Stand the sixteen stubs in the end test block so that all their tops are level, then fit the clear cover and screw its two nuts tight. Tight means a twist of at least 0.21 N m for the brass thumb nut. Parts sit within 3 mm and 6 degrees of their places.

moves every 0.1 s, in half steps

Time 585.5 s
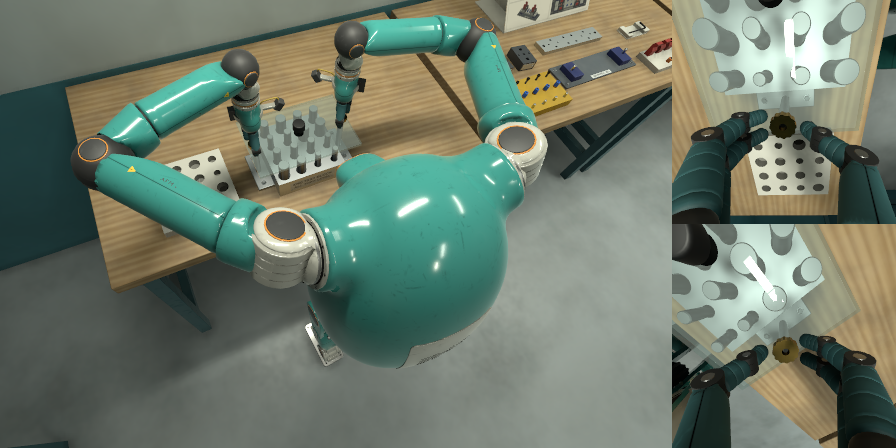C563 R522695426500600504507496600035t500473646i512525647m488526647e594644440 L467695401499600503538504408035t500527645i512474647m488475647e417639343

R502502501500390500500i500501500 L502500501500396500500
R502500501500390500500 L502500501500396500500
R502500501500390500500e509496501 L502500501500396500500
R502500501500390500500 L502498501500396500500
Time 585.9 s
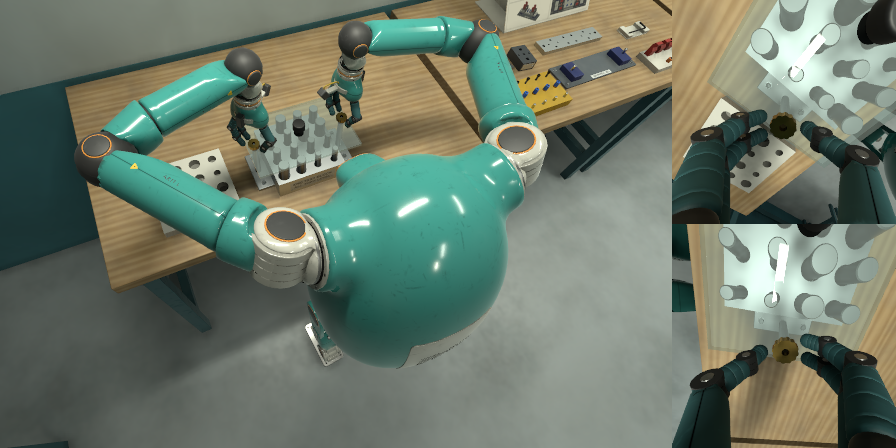C563 R522695426498600503439496579036t500473646i512526647m488526647e596645440 L467695401497600501588503453036t500527645i512474647m488474647e418639345

R501498503500390500500 L502498501502396501500e504490505
R501498503500390500500 L499500502502396501500
R502500501500390500500 L499500502500396500500
R502502501500390500500 L499502502498396499500
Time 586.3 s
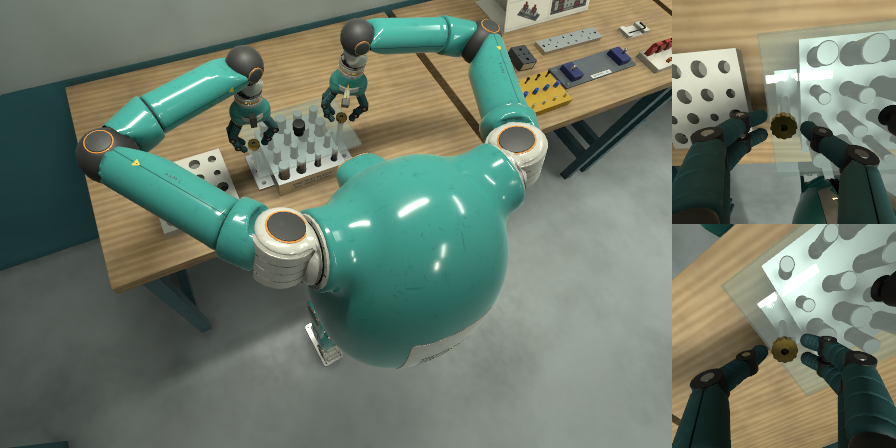C563 R522695426496600500400496508036t500473646i512526647m488526647e597645440 L467695401496600499596504529036t500527645i512474647m488474647e419638346

R501500503500390500500 L499498502500396500500
R498500503501390498500 L499498502502396501500
R497500501500390500500 L499500502500398500500
R497500501500390500500 L497500501501398498500e498490496
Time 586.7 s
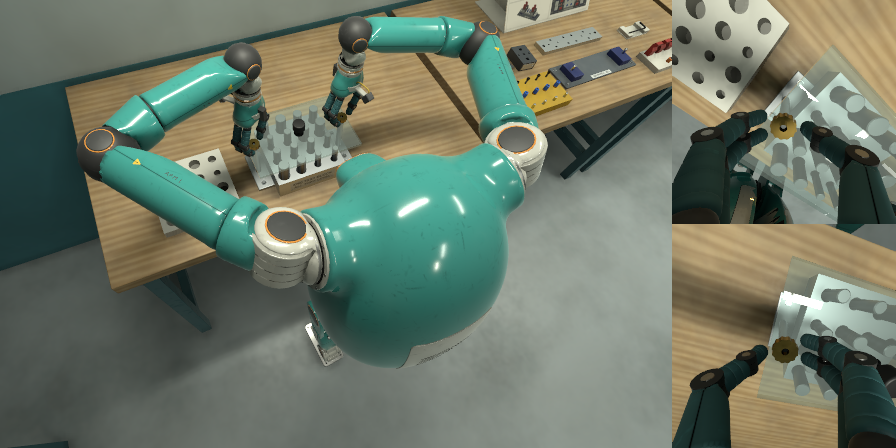C563 R522695427498600497434496425036t500473646i512526647m488526647e597646440 L466695401498600497538504592036t500527645i512474647m488474647e419638346

R497500501500390500500e492496502 L498500499500396500500
R497500501500390500500 L498498499500396500500
R497498501502390501500 L500498500500396500500
R498498499500390500500 L500500500500396500500
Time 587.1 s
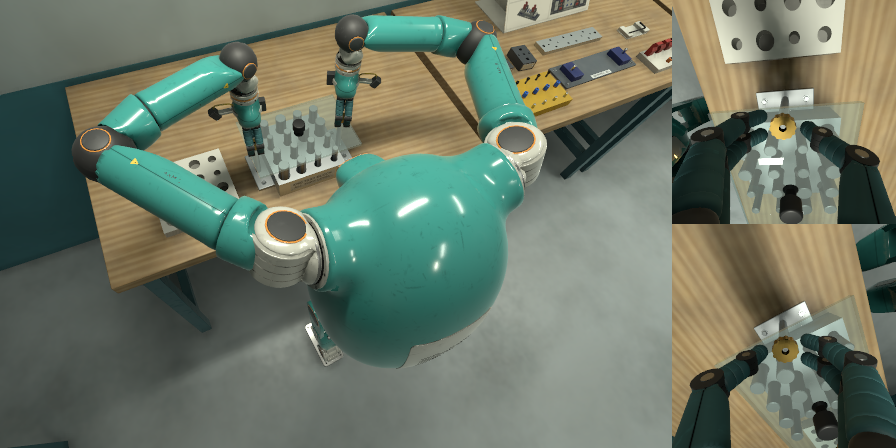C563 R522695427500600497511497401036t500473646i512526647m488526647e595646440 L466695401501600497462503593036t500527645i512474647m488474647e418636345

R498500499500390500500 L498500499500396500500
R498500499500390500500 L498500499500396500500
R499500497500390500500 L498500499500396500500
R499498497500398500500e496492500 L499500497500404500500
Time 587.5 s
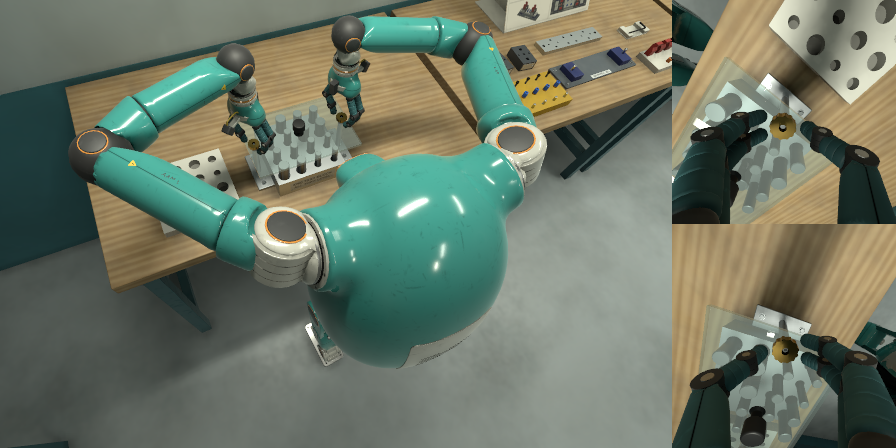C563 R522695427503600498580496441036t500473646i512526647m488526647e593647440 L466695401503600499408503539036t500527645i512474647m488474647e418636343

R498500499500436500500 L501500498500440500500
R500500500500478500500 L500500500500478500500
R500502500500496500500
hold
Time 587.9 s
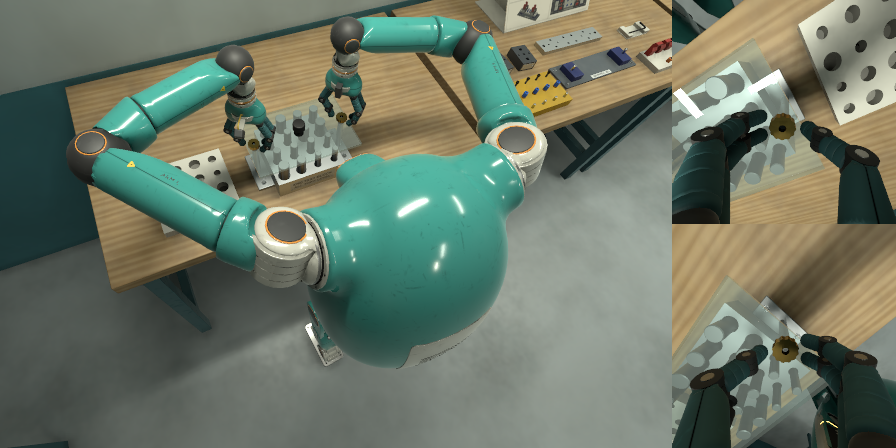C563 R521695427504600499594496466036t500473646i512526647m488526647e592646440 L466695401503600500401503512036t500527645i512474647m488474647e418635343

Rt500505500i500495500m500495500 Lt500496501i500505500m500504500
R500500500500502500500t500506500m500494500 L500500500500502500500i500506500m500505500
Rt500506500i500495500m500494500 Lt500495500m500505500
R501500498500504500500t500506500i500494500m500494500 L500500500500504500500t500494500i500506500m500505500
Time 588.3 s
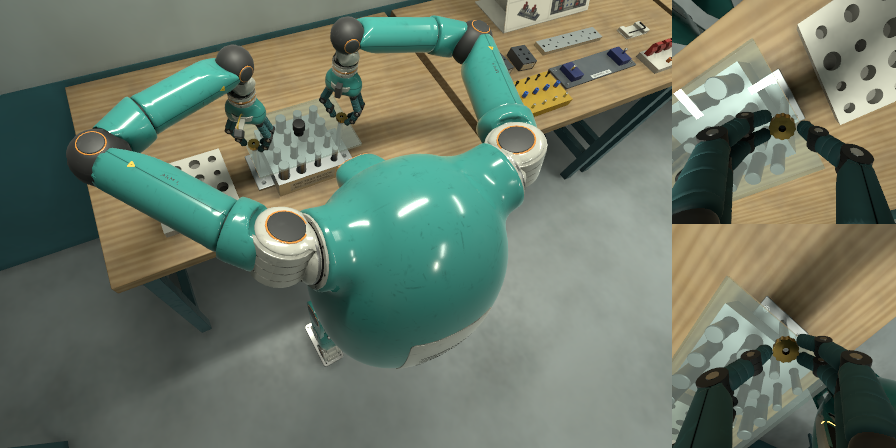C563 R521695427504600499594496465025t500479646i512521647m488521647e592646440 L466695401503600500401503513027t500523646i512479647m488478647e418635343

R501500498500506500500t500506500i500495500m500494500 L500500500500506500500t500494500i500506500m500505500
R502498501500508500500t500501500i500498500m500494500 L500500500500508500500t500494500i500506500m500502500
R502498501500518500500t500506498i500496499m500496499 L500500500500518500500t500491496i500507497m500507497
R502500501500548500500t500515494i500489496m500489496 L500500500500548500500t500483492i500514494m500514495e502496501
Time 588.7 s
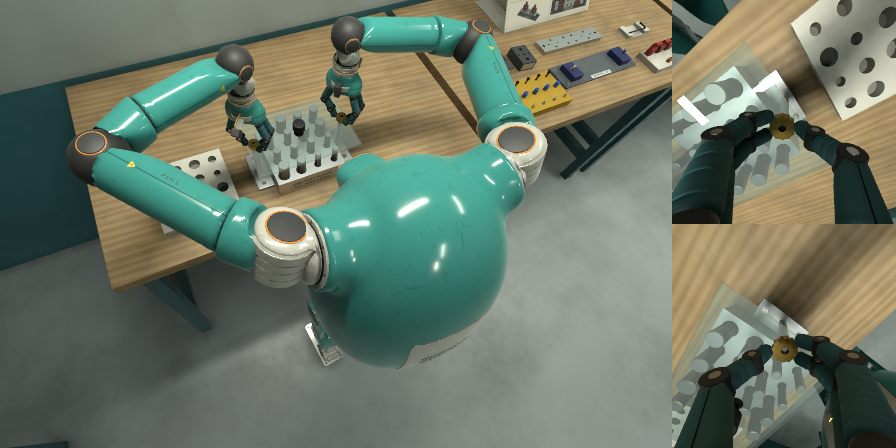C563 R522695426503600499591496458023t500479647i512520647m488518648e593646440 L466695401503600499402503521022t500520646i512481648m488480647e418635343

R501500503500578500500t500521491i500486495m500486494 L502500501500576500500t500476487i500519491m500520492
R501500503500596500500 L502498501500592500500t500476489m500519493
R502500501500602500500i500486495m500486494 L502498501500596500500t500476489i500518493m500520493
R503498502500606500500 L502498501500598500500
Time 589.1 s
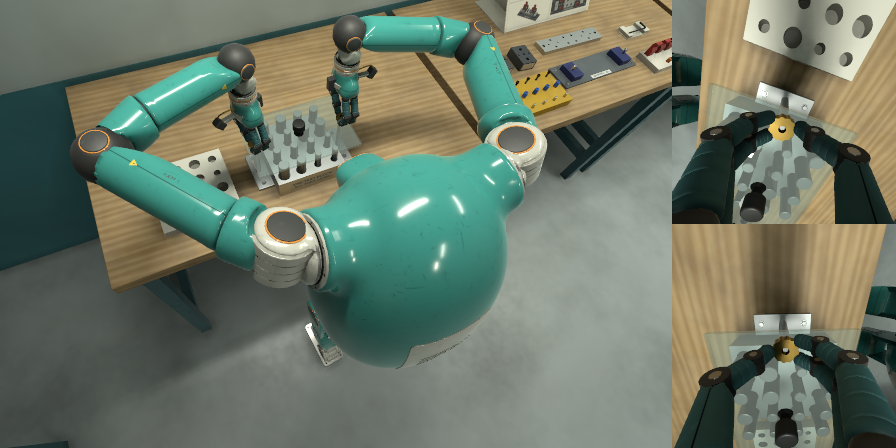C563 R522695427502600497536496407020t500481646i512519647m488518647e594646440 L466695401502600497442503581019t500519645i512483646m488481646e418636344

R503498499500606500500 L504498500500596500500t500479490i500516494m500518493
R503500499500608500500 L504498500500598500500t500483493i500512496m500514495
R503498499500608500500t500521491i500484494m500484494e511492502 L504498500500598500500t500482493i500513496m500515495
R503498499500608500500t500519492i500486495m500486495 L504498498500598500500t500480491i500515494m500517493e502498504
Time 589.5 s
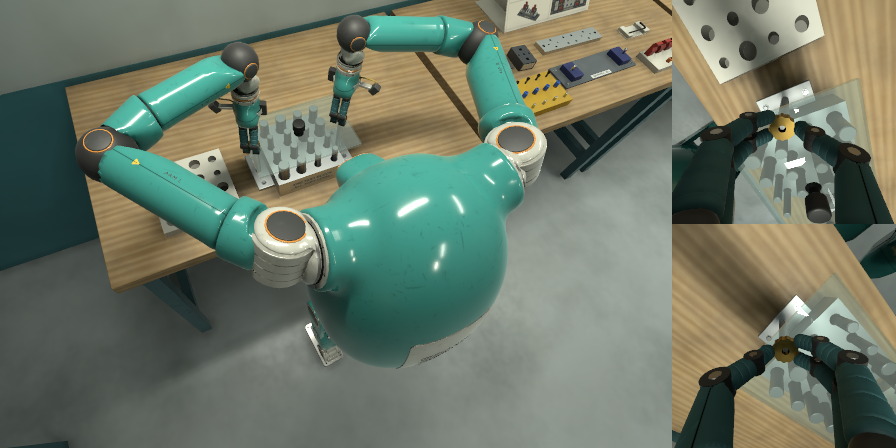C563 R522695427499600497457496410020t500481646i512519647m488518647e596646440 L466695402500600496511504599020t500519645i512482647m488481646e419638346

R501498498500606500500t500520491i500485494m500485494 L504498498500598500500t500477490i500517493m500519493
R502498497500606500500t500522490i500483493m500483493 L504498498500598500500t500476489i500518493
R502498497500608500500t500519492i500486495m500486495 L502498497500598500500
R502498497500608500500t500520492i500485495m500485495 L502498497500596500500
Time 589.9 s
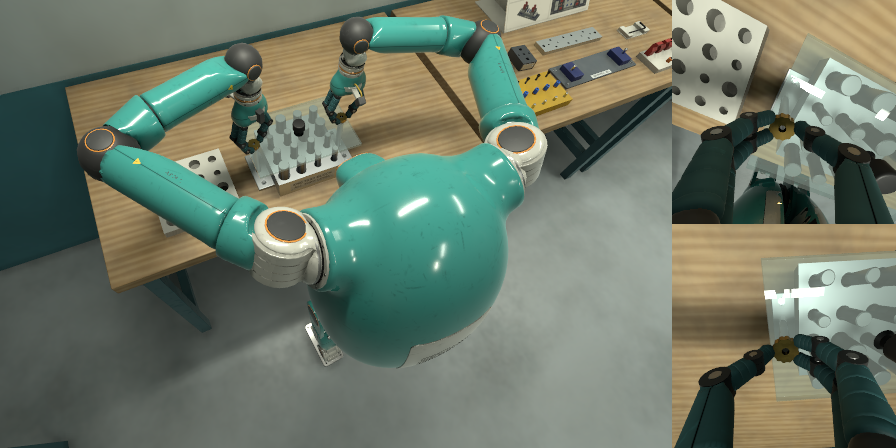C563 R522695427497600499405497468020t500481646i512518646m488518647e597645440 L467695402497600498575504566020t500519645i512483646m488481646e419638346

R500498496500608500500t500522490i500483494m500483493 L502498497500596500500
R500498496500606500500t500524489i500481493m500481492 L500498496500598500500
R499498497500604500500t500525488m500480492 L500498496500596500500e497496493
R499498497500598500500i500481492 L499498497500592500500
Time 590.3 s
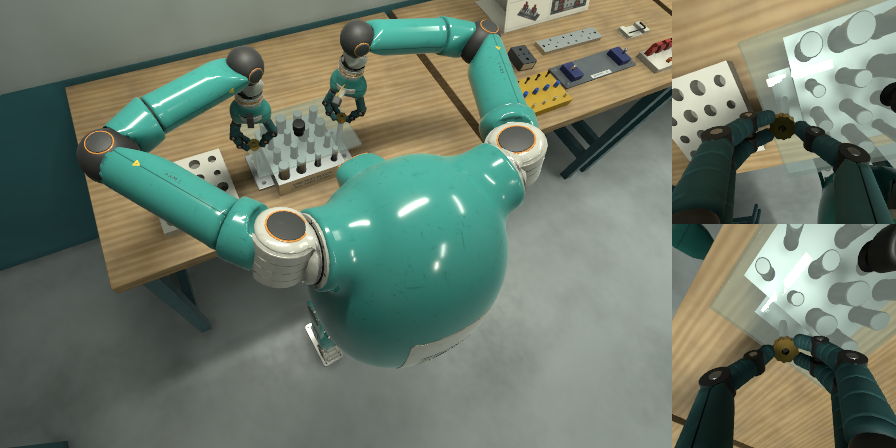C563 R522695426497600501411497545019t500481646i512518647m488518647e597645440 L467695401496600500600504500019t500519645i512482647m488482646e419639346

R499498497500588500500 L499498497500584500500
R499498497500574500500e494492501 L498498496500574500500
R498498499500562500500 L498498499500564500500
R498498499500550500500 L498498499500550500500
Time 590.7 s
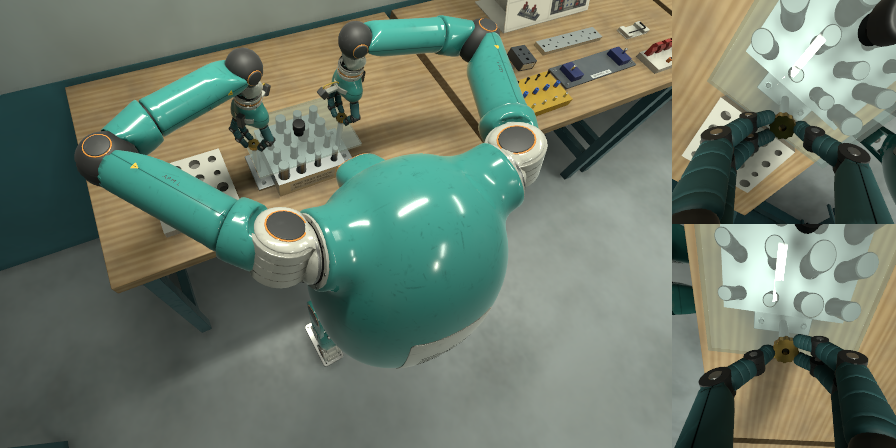C563 R522695426498600503445497584019t500482645i512518646m488518647e596645440 L467695401497600502587503450019t500519645i512482647m488483646e418639345

R498498499500538500500 L498498499502536501500
R500498500500522500500 L500498500502520501500
L500498500500508500500i500520492m500516494
hold
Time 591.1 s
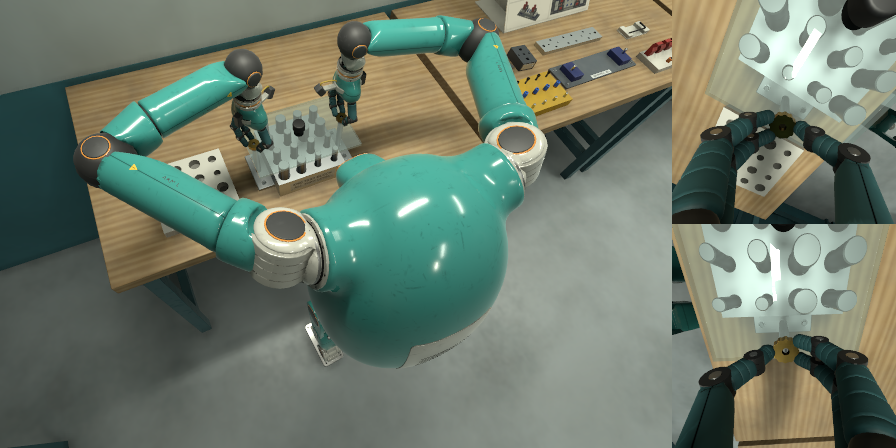C563 R522695426499600503456497590019t500482645i512518646m488518647e596645440 L467695401497600502580504440019t500519645i512482647m488483646e418639344

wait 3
Rt500513495i500491497m500489496 Lt500487495i500510496m500508497
Rt500501500i500499500m500499500 Lt500499500i500501500m500501500
Rt500498500i500501500m500501500 Lt500502500i500499500m500498500
Rt500497500i500503500m500502500 Lt500503500i500498500m500497500
Rt500497500i500504500m500503500 Lt500503500i500497500m500496500
Rt500493499i500508499m500508499 Lt500507500i500492500m500491500
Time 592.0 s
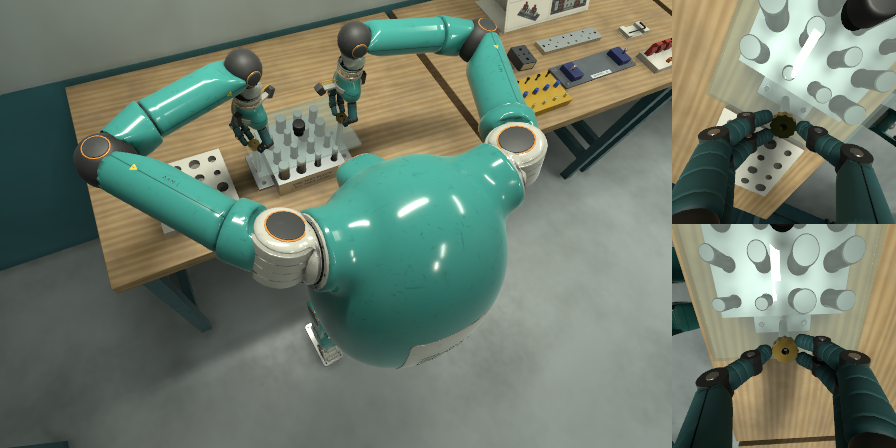C563 R522695426499600503457497590026t500478646i512521647m488521647e596644440 L467695401497600503580504440025t500523646i512479647m488480647e418639344

Rt500485499i500517499m500515499 Lt500515500i500485500m500484500
Rt500479500i500521500m500521500 Lt500520500i500479499m500479500
Rm500516500 Li500484499
Ri500509500
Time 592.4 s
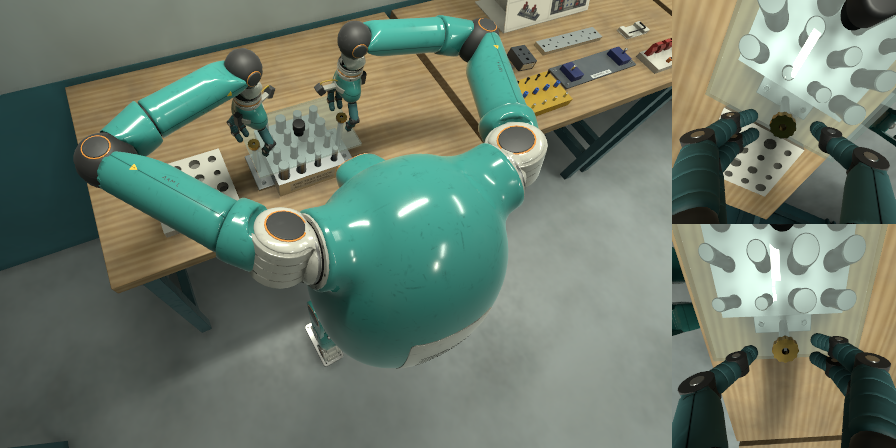C563 R522695426499600503457497590063t500459646i512540647m488539647e596644440 L467695401497600502580504440062t500540646i512461647m488462647e418639344

hold
Ri500501500 Lm500498500
R500498500 L500498500
R500496500 L500496500
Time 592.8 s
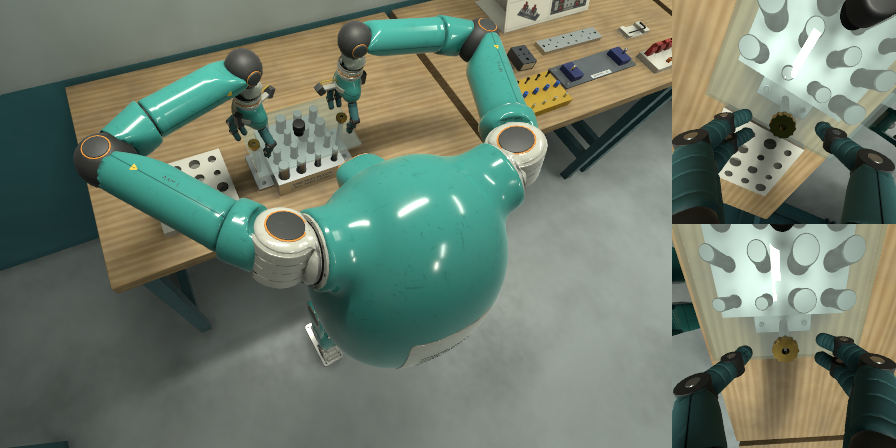C563 R522695426499600503457497590070t500456646i512543646m488543647e596644440 L467695401497600502580504440069t500544646i512457647m488458647e418639344

R500484500 L500484500
R502466501 L501466498
R504454500500498500500 L500454496500496500500
R507452497500492500500 L496454491500492500500
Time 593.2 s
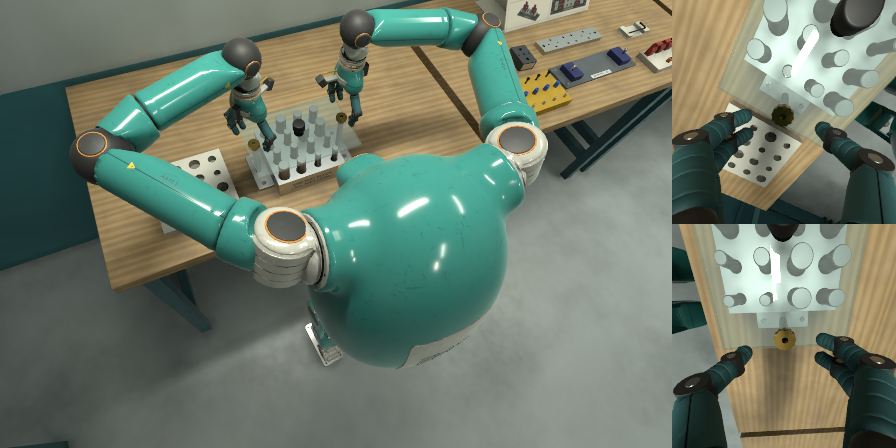C563 R523687426498600503456497589070t500456646i512543647m488543647e596641440 L467687400497600502581504441069t500544646i512457647m488457647e418636344

R516452494500484500500 L492452483499486497500
R531450489498474499500e524466499 L490448470499476497500e492464471
R543448485498468499500e539448494 L488446459498468499500
R550450482499468497500e543450492 L483450452498466499500
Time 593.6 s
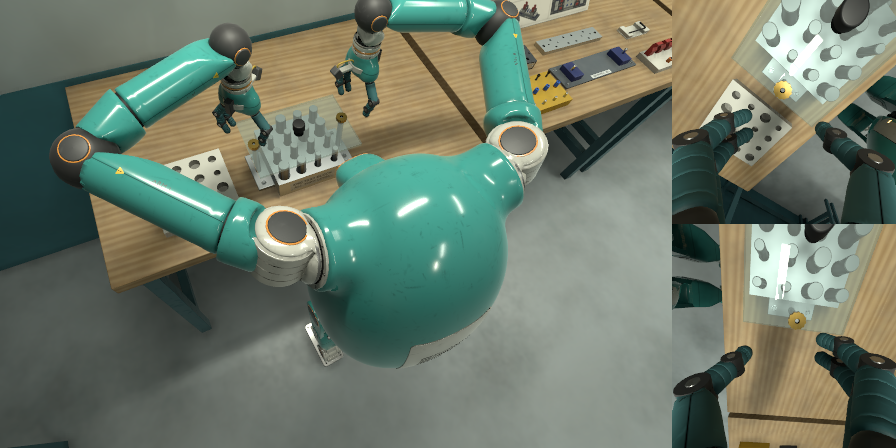C563 R530676423498600502439497579070t500456646i512543647m488543647e601633440 L464676393498600502591503458069t500544646i512457647m488457647e416629338

R552452481498468496500 L481454448499466497500
R552460481497466498500 L479462447498468496500
R547464482498470499500e541478491 L480466454498470499500
R540472483498476499500e536468488 L484472459498476499500
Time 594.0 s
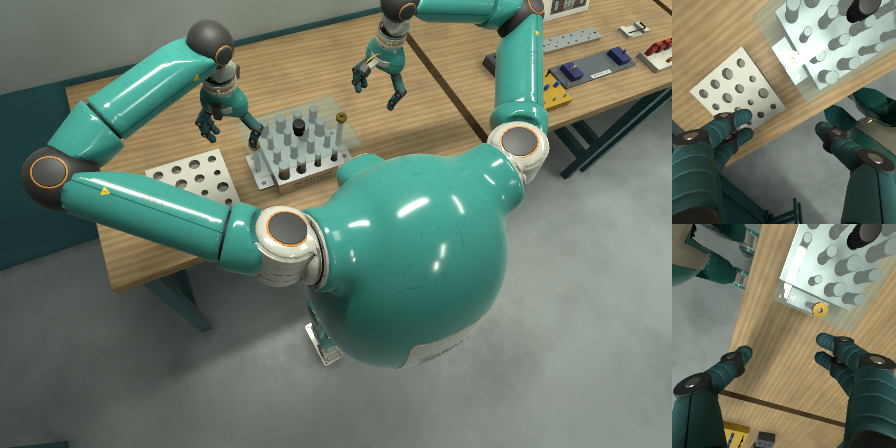C563 R541668419499600501422499562070t500456646i512543647m488543647e611627438 L460668382499600501598501480069t500544646i512457647m488457647e414624325

R530480486498482499500e529470488 L489480469498482499500
R520490491499488497500 L492490479498488499500
R511494498 L495494490
R503498499498498499500
